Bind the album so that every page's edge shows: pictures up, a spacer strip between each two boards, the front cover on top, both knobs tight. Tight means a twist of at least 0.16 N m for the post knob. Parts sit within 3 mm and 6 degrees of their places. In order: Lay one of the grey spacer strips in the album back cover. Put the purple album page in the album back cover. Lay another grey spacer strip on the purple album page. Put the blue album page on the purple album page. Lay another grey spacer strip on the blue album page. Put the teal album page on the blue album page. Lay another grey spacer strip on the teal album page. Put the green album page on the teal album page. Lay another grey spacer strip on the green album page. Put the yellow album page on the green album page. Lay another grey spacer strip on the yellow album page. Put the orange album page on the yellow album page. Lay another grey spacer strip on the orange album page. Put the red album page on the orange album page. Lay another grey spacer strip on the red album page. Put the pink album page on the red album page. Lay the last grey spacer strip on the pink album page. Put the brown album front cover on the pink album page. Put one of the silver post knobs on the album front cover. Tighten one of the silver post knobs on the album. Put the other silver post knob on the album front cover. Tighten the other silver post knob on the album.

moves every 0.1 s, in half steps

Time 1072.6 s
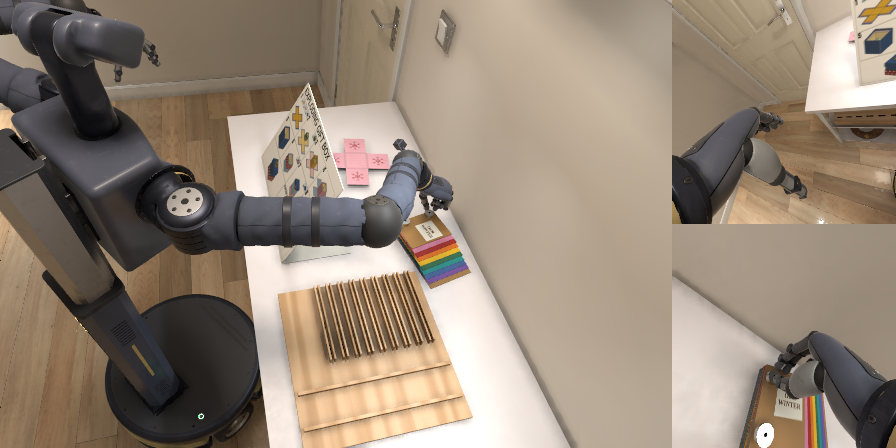C551 R583728453504600501597495524009t515535624i524559626m507559625r490540566l479540559e529653375 L377678523500600500433500426096t515512623i521394624m504394625r487393622l472396602e287633472

R492498494499494502500t500476500i500521500m500523500
R486496489501490502500t500473500i500524500m500526500
R479492485501488502500t500473500i500526500m500526500
R475492485499484504500t500475498i500525498m500525499 L499500498
R475492485499482504500e495486470
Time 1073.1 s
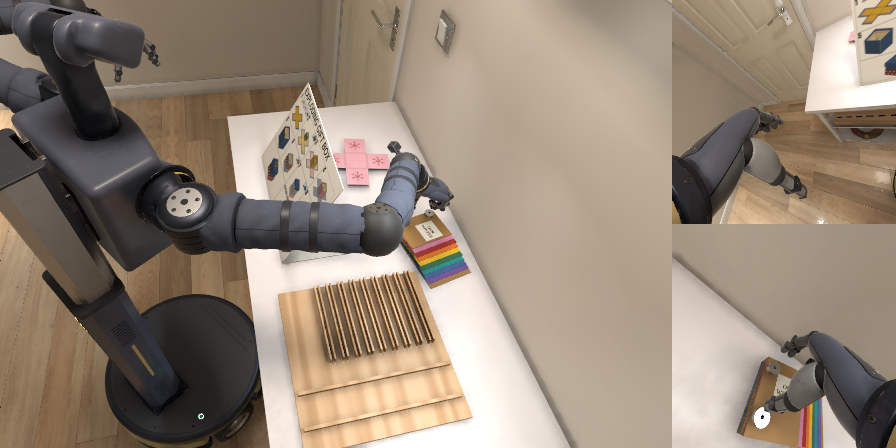C551 R578727450502600501594498533087t515496625i524598626m507598626r490540566l479540559e529652369 L377678523500600500433500426096t515512623i521394624m504394625r487393622l472396602e287632472

R478494488499484502500
R482494489499488502500i500503499m500502500
R488496493499492502500
R494500495i500501500
hold
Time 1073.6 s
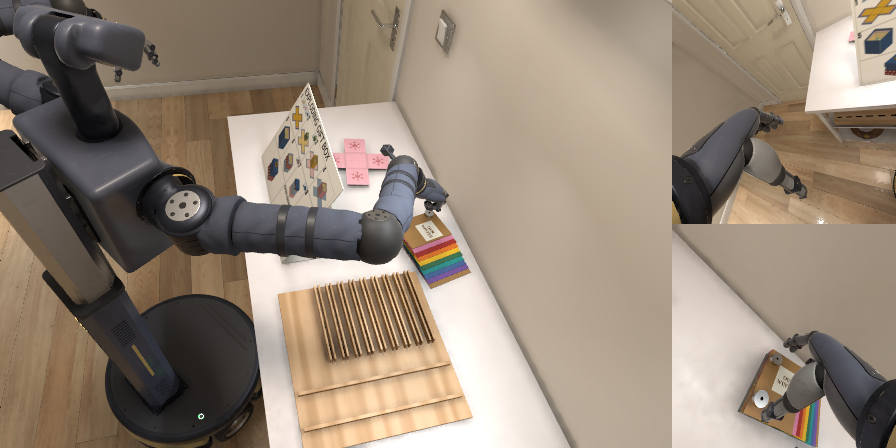C551 R574726448500600500591500542096t515488623i524606624m507606625r490540566l479540559e528651364 L377678523500600500433500426096t515512623i521394624m504394625r487393622l472396602e287634472

hold
hold
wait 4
Rt500496499i500505498m499502499r500500502
Rt500488495i499513493m499509495r499502516l500498508
Rt499482490i498521487m498514492r497529544l499507531
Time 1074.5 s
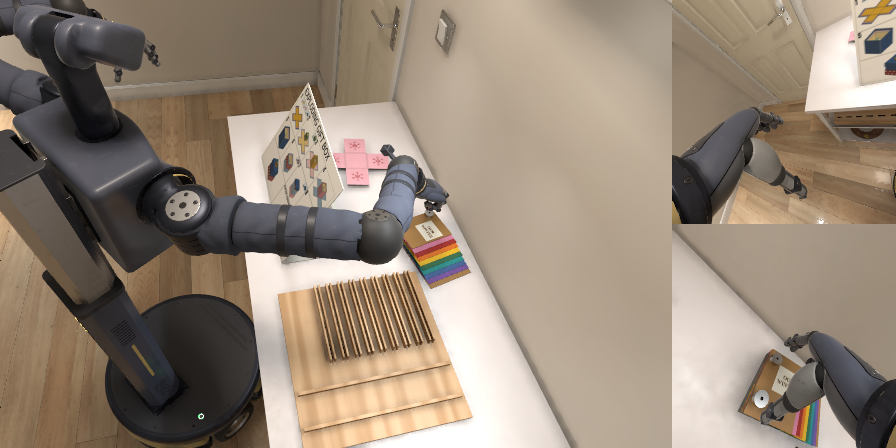C551 R574726448500600500591500542096t515483621i524611622m506609623r490540571l479539561e528651364 L377678523500600500433500426096t515512623i521394624m504394625r487393622l472396602e287634472

Rt500481487i497519486m498520486r496566544l494544544
Rt503487488i498510490r498581521l489581520
Rt502493493i499504495m499510492r501558497l492576492
Rt500498496l496542478
Rr500513493l500512488
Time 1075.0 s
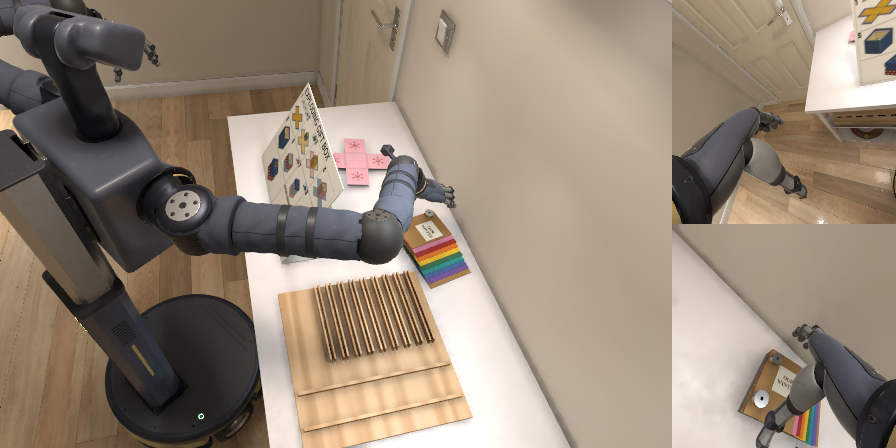C551 R574726448500600500591500542096t516464607i521629608m504630609r488623608l469621588e528651364 L377678523500600500433500426096t515512623i521394624m504394625r487393622l472396602e287634472

Rt499504504i500495505m500494505r500500503l503493507
R500504500t499512510i500488510m500487510r500492508l502490510
R500508500i500487510m500487510r500488509
R501510502500502500500t500510507i500492505m500494504r500494504
R501510502t500506503i500494503m500495503r500496503
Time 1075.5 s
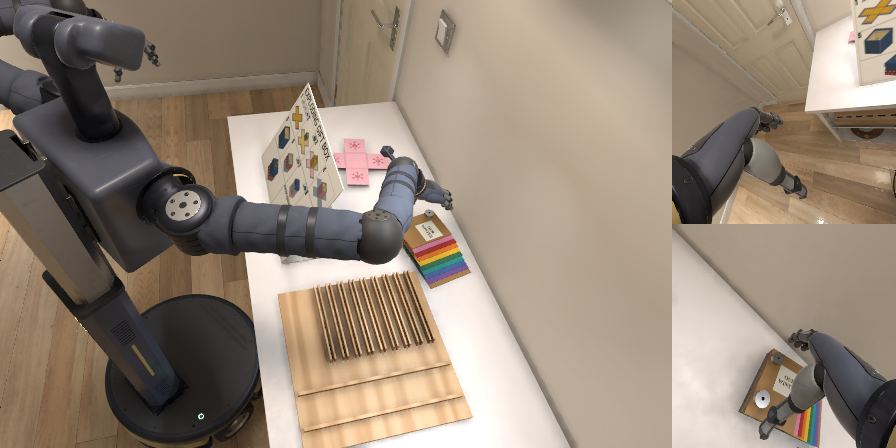C551 R574727448500600500591500542096t515475616i521617618m504618619r488617615l472612596e528651365 L377678523500600500433500426096t515512623i521394624m504394625r487393622l472396602e287634472

R499512502500502500500t500504502i500497502
R499510502t500496498i500498501m500498501
R501508502500502500500t500494497i500499501m500499501
R500506500t500500501
Rt500504502i500499500
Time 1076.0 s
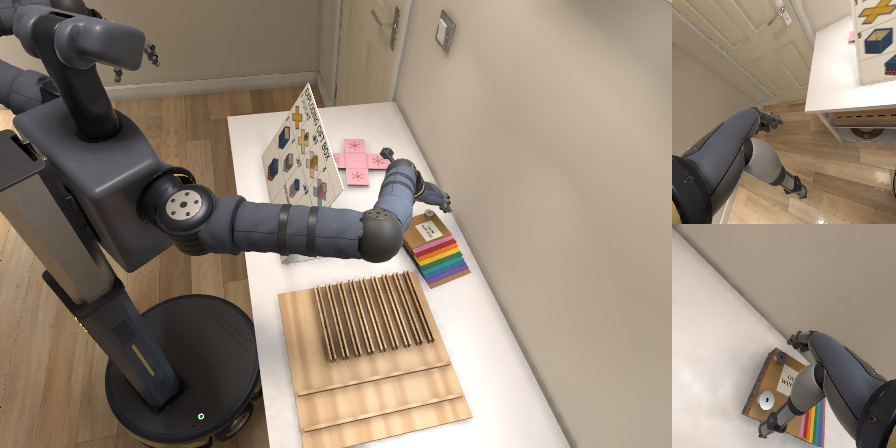C551 R574730448500600500592500540096t515475616i521614620m504615621r488615617l472612597e528652366 L377678523500600500433500426096t515512623i521394624m504394625r487393622l472396602e287634472

R500502500t500509503i500496501m500498500
Rt500502501i500501500m500499500
Rt500502500i500500501
Rt500498499i500502499m500501500
R498506501500494500500t500499500
R496512501500488500500
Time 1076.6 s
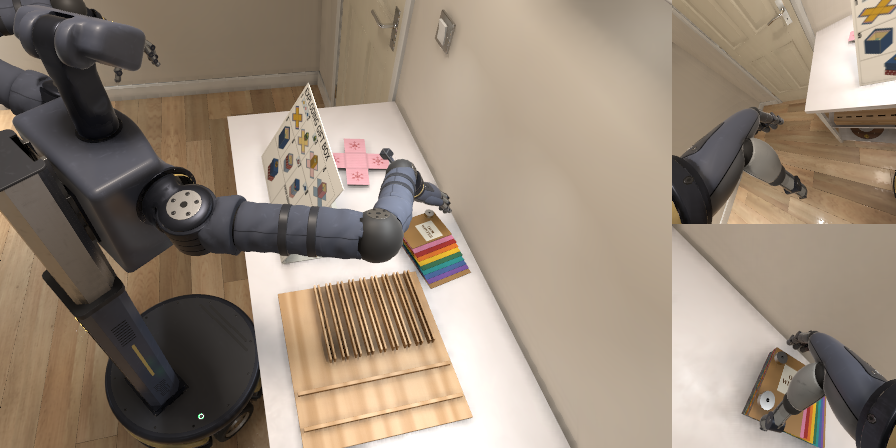C551 R574730448500600500591500542096t515480618i521613620m504614621r488615617l472612597e528652366 L377678523500600500433500426096t515512623i521394624m504394625r487393622l472396602e287634472

R496516499
R498516499
R498514501
R498510501
R498506501
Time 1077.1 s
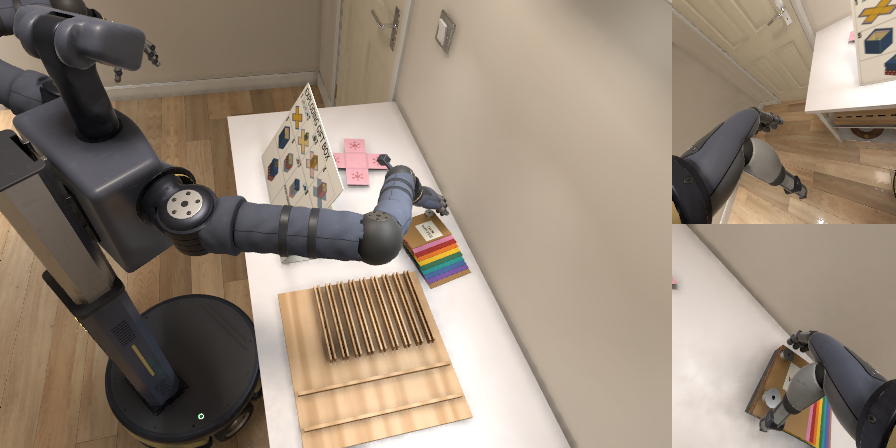C551 R573734448500600500589500545096t515479619i521614619m504614621r488615617l472612597e529654366 L377678523500600500433500426096t515512623i521394624m504394625r487393622l472396602e287634472

R500504500
hold
hold
Rt500502501i500501500r500499501
Rt500507504i500493505m500491505r500490505l500492506
Ri500490506m500489505r500488504l500490507
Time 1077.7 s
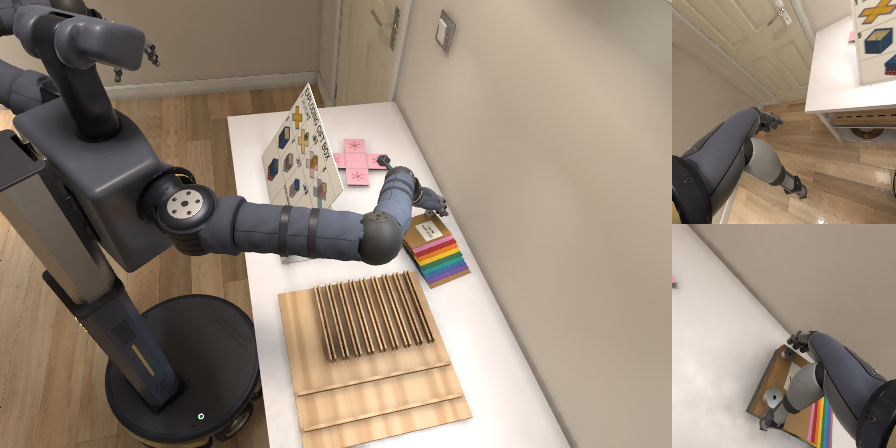C551 R573735448500600500589500545096t515481620i521614620m504612622r488613619l472611598e529654366 L377678523500600500433500426096t515512623i521394624m504394625r487393622l472396602e287634472

Rt500507503i500492504m500495503r500494503
Rt500506502i500494502m500496500r500496501
Ri500498501m500500499r500497500l501498501
Rt500508502i500496501m500499500
Rt500513503i500494502m500498501
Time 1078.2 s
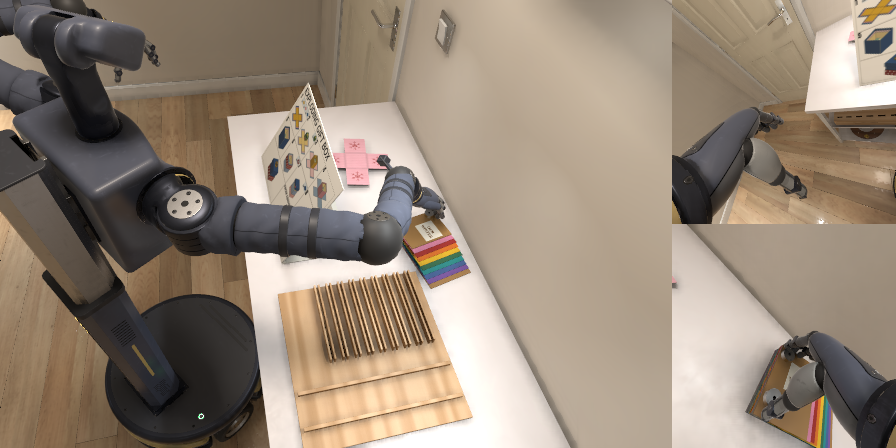C551 R573735448500600500589500545096t515490624i521605624m504606625r488602621l472601604e529654366 L377678523500600500433500426096t515512623i521394624m504394625r487393622l472396602e287634472

Ri500493502m500496501
Rt500514503i500490503m500492501r499497500l500498501
Rt501500500i500497501m500496500r499501500l500501500
hold
Rt500501500i499497501
Ri499496501m501496501
Rt500503501
Rt500504501m501496501
Ri500496501
Rt500506501
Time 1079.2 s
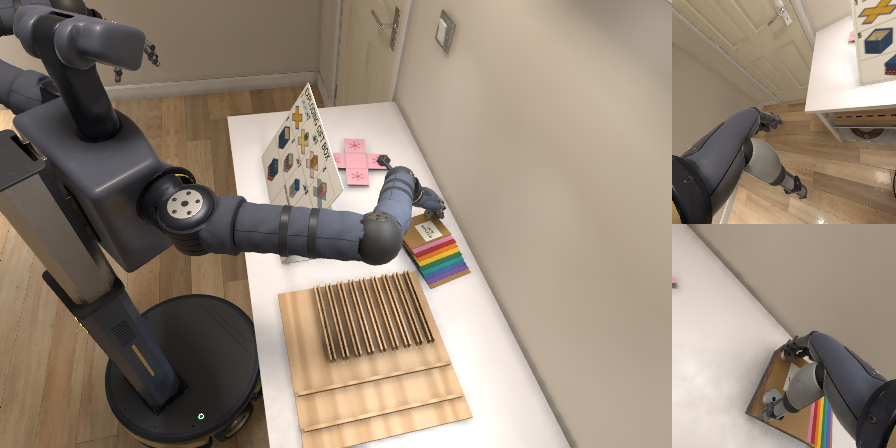C551 R573735448500600500589500545096t515488623i521603625m504604625r487603621l473600604e529654366 L377678523500600500433500426096t515512623i521394624m504394625r487393622l472396602e287634472

R499500502t500506502m501496501
R498500507i499496502
R497500511t500507502i499495502
R498502515i499496501
R496502516t501508501m501496500
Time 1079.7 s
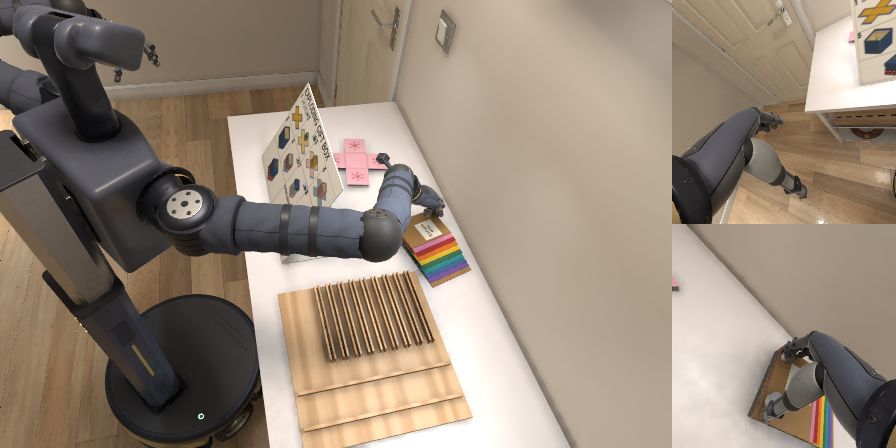C551 R573735451500600500589500545096t515489623i521601626m504603626r487603621l473600604e529654368 L377678523500600500433500426096t515512623i521394624m504394625r487393622l472396602e287634472

R496500516
R497500518t500507501
R495500518t500507502
R493500519t500507502
R493500519i500499500
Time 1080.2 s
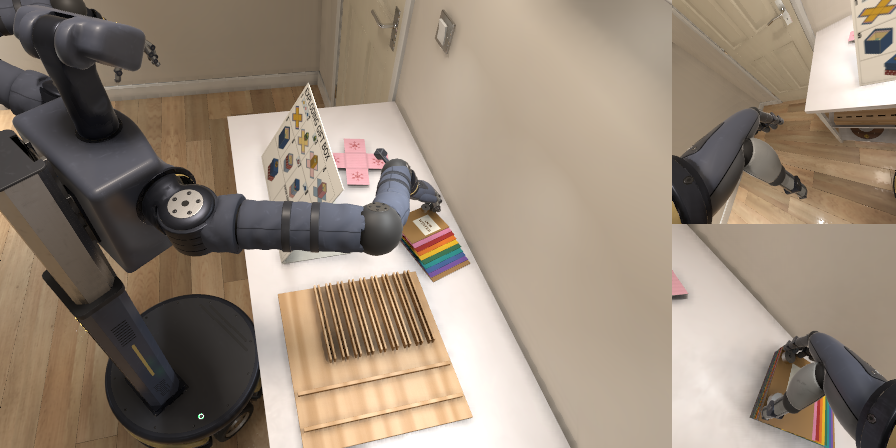C551 R571735455500600500589500545096t515491624i521601625m504603625r487603621l473600604e529654372 L377678523500600500433500426096t515512623i521394624m504394625r487393622l472396602e287634472

R496500520t500505501
R496500520500502500500
R496500520500504500500i500501500
R494500521500506500500t499498500i500502500
R496500520500508500500t500496500m500499500
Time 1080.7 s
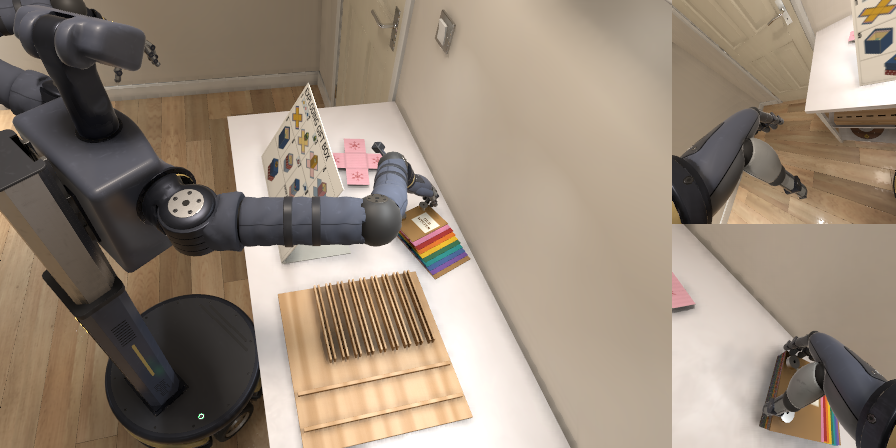C551 R570735461500600500591500542092t515494624i521602625m505600626r487603621l473601604e529655377 L377678523500600500433500426096t515512623i521394624m504394625r487393622l472396602e287634472

R497498518500510500500t500496500m499502500
R495500518500512500500m499503500e498494528
R495500518500512500500 Le500496500
R497498518500512500500
R496500516500512500500
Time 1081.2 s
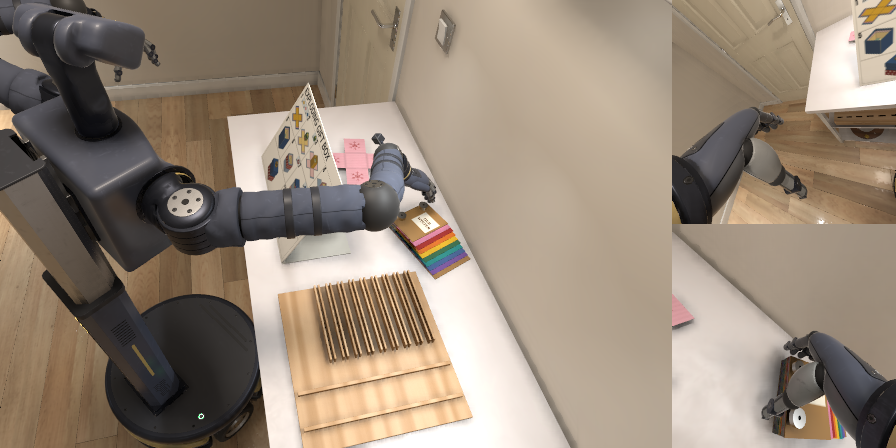C551 R569735466500600500595500532096t515491624i521602625m504602626r487603621l473601604e529653384 L377678523500600500433500426096t515512623i521394624m504394625r487393622l472396602e287633472

R498504513500514500500
R498500513500514500500
R497500511500512500500 L500500500
R497500509500510500500
R499498504500510500500
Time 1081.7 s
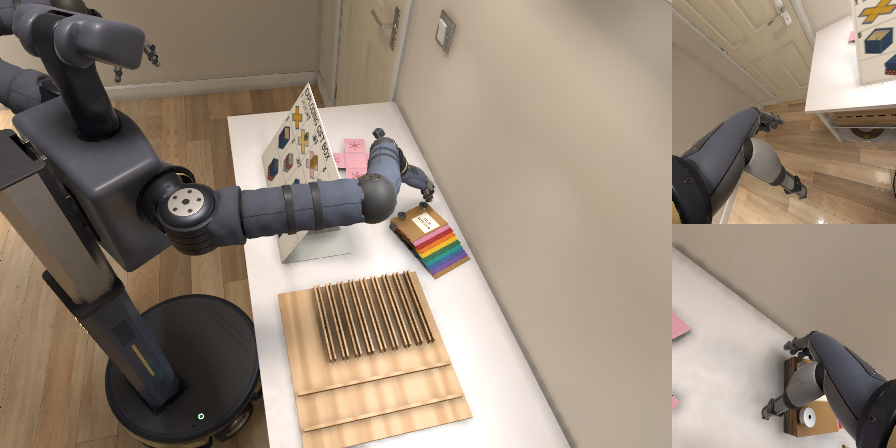C551 R569735468500600500598500521096t515491624i521602625m504602626r487603621l473601604e528654390 L377678523500600500433500426096t515512623i521394624m504394625r487393622l472396602e287633472

R499498502500508500500
R499500502500506500500
R500500500500504500500
hold
hold
R500498500
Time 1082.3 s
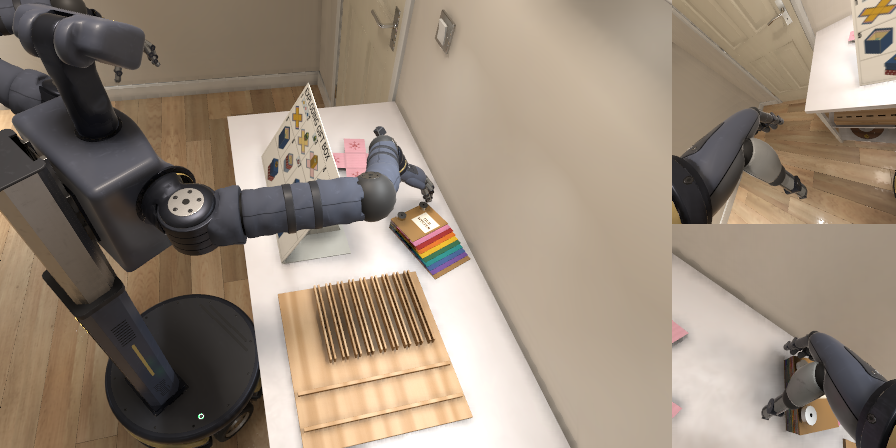C551 R568735469500600500599500516096t515491624i521602625m504602626r487603621l473601604e528654391 L377678523500600500433500426096t515512623i521394624m504394625r487393622l472396602e287633472

R500492500
R500484500
R500478500
R500478500
R500486500
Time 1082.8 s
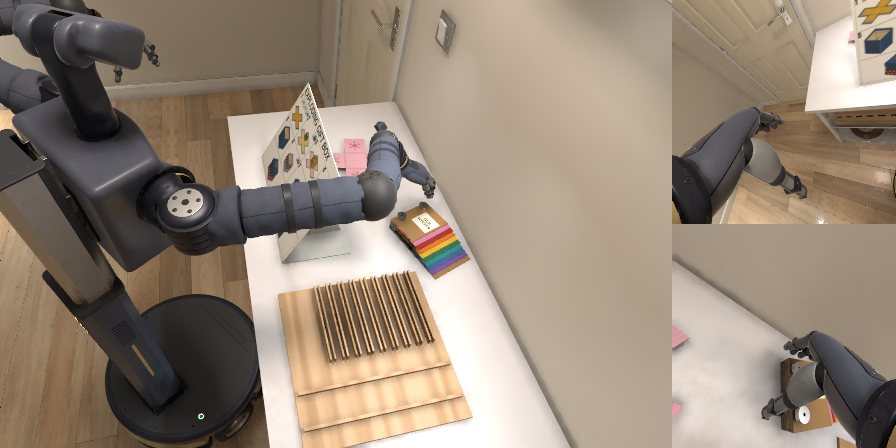C551 R568730469500600500599500516096t515491624i521602625m504602626r487603621l473601604e528653390 L377678523500600500433500426096t515512623i521394624m504394625r487393622l472396602e287633472

hold
hold
R500500494t500505500i500498500m500497500r500495500l500496502
R500500485500496500500t500513500i500490500m500489500r500487500l500490505
R498500471500490500500t500512500i500489500m500489500r500487500l500490504
R496502459500486500500t500511500i500490500m500489500r500487500l500490503
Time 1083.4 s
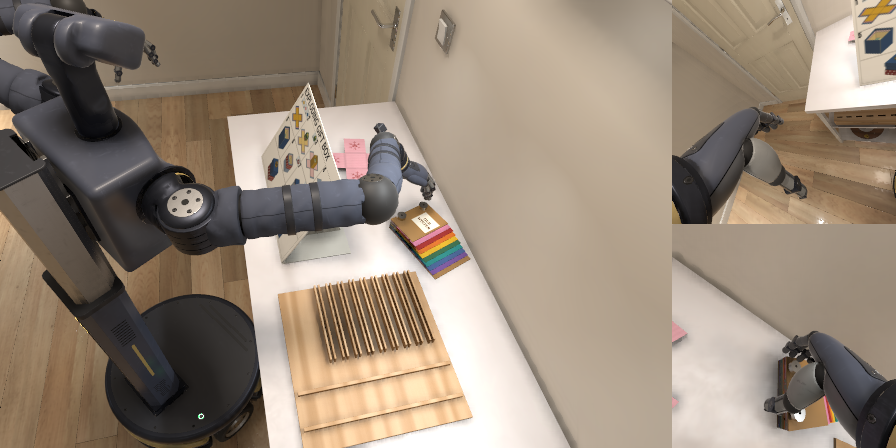C551 R568730466500600500598500520076t515502624i521593626m504593626r487592621l473592608e529652386 L377678523500600500433500426096t515512623i521394624m504394625r487393622l472396602e287633472

R496500451500482500500t500513500i500490500m500488500r500487500l500488501
R495498447500480500500t500513500i500489500m500488500r500488500l500487500
R494498445500482500500t500512500i500490500m500488500r500488500l500490500
R495498447500482500500t500510500i500489500m500487500r500488500l500489500
R494500452500482500500t500509500i500488500m500487500r500488500l500488500
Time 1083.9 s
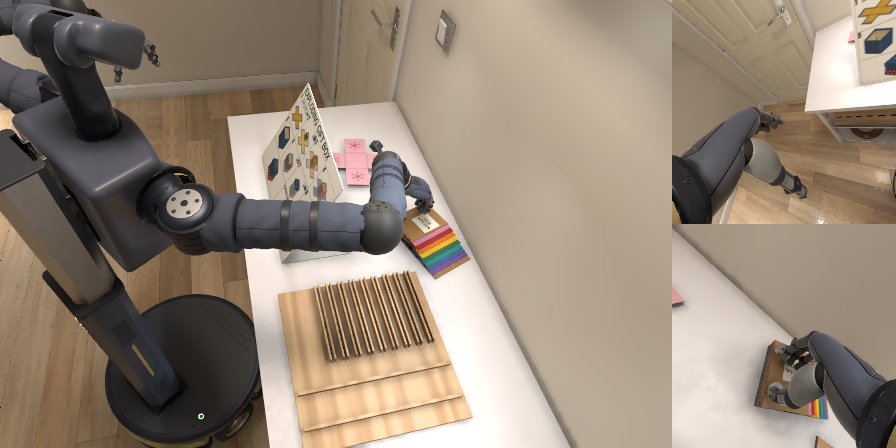C551 R567730452500600500593500536042t515519625i521577626m504575626r487573621l472574609e529652369 L377678523500600500433500426096t515512623i521394624m504394625r487393622l472396602e287633472

R495500456500484500500t500509500i500487500m500487500r500489500l500489500
R497500468500488500500t500510500i500488500m500494500r500495500l500495500
R498500480500492500500t500504500i500493500m500494500r500496500l500498500
R500506492t500504500i500496500
R499512498t500502499i500497499m500498499
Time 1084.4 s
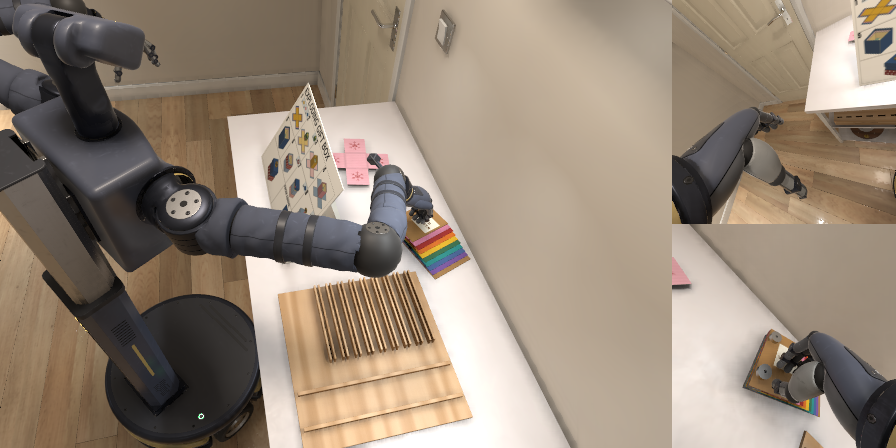C551 R566730445501600500589499545017t515530625i521562626m504562626r487562621l472564609e527653359 L377678523500600500433500426096t515512623i521394624m504394625r487393622l472396602e287633472

Rt500508498i500495499m500497499
Rt500502500i501500500m500500499
Ri500501500
Ri500502500m500501500
R500500500
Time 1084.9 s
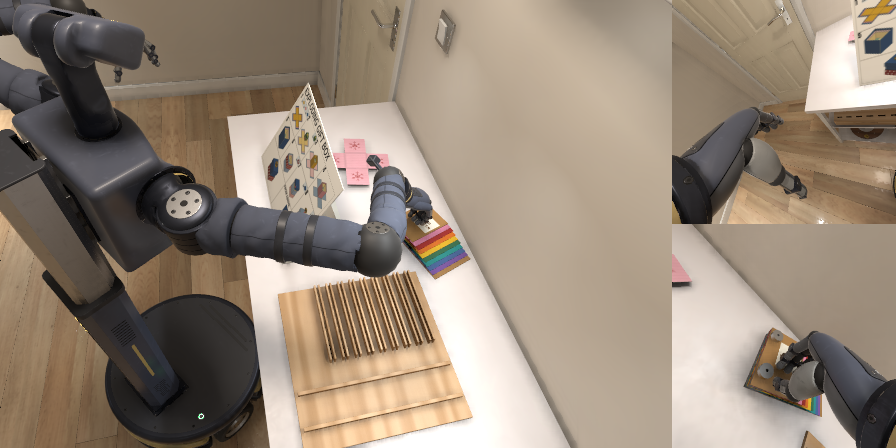C551 R566731445501600500589500545013t515533624i521560625m504561625r487561621l472564609e527653359 L377678523500600500433500426096t515512623i521394624m504394625r487393622l472396602e287633472

R499506498e501494502
R498512499
R498514499
R499514498
R501506502
